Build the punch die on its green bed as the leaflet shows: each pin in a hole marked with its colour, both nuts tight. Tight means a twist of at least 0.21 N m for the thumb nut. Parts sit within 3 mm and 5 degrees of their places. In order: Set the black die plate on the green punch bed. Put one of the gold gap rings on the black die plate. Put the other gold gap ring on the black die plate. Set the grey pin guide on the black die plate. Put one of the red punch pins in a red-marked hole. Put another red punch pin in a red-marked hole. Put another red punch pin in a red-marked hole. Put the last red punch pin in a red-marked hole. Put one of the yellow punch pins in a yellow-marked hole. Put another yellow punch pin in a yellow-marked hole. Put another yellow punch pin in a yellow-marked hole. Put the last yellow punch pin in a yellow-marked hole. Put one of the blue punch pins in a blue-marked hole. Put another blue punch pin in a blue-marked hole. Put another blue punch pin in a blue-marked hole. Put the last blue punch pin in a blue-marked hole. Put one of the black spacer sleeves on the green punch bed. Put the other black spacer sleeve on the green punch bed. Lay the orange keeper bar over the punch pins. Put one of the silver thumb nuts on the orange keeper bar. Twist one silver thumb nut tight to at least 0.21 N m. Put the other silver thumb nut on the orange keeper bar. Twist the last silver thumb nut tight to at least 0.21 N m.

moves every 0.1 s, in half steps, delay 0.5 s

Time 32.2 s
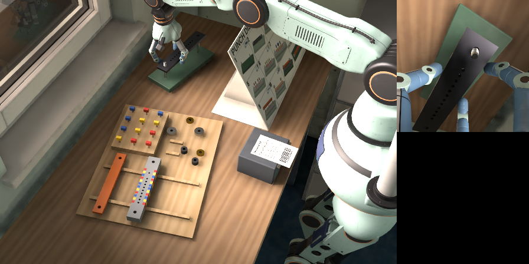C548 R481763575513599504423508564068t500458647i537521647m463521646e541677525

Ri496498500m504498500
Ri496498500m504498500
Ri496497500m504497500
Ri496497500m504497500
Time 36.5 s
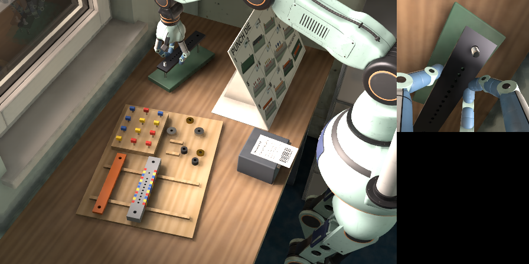C548 R481764575500600506422496563029t500461646i506513640m495513641e544663525

R502496499500500500500
hold
hold
hold
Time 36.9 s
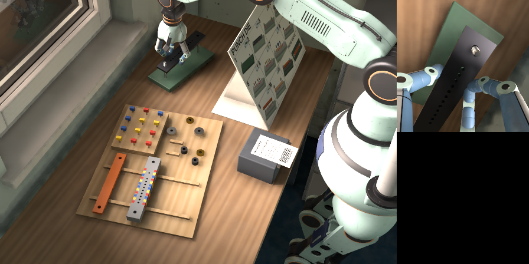C548 R481763575496600508422492562028t500461646i504513640m497513640e545660525

R502494499493500504500
R503492501487500505500
R503492501486500503500
R500490500487500505500
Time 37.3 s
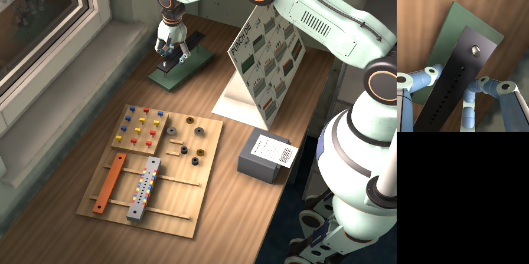C548 R481764575496600508422492562028t500461646i504513640m497513640e545660525

R502488499491500509500
R502486499497500511500
R500486500496500505500
R500486500493500499500
